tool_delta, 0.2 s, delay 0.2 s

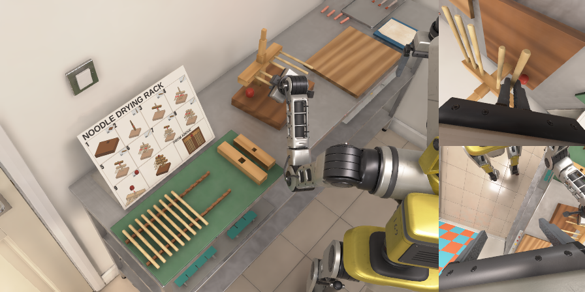R 546 809 829, 0 100 0, -99 0 17, 110. L 198 1108 1074, -21 71 67, -53 50 -69, 9. Base. Camera 1253, 0 81 59, 100 0 0

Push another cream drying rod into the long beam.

R500500500 L490501506501501501491 B500500500
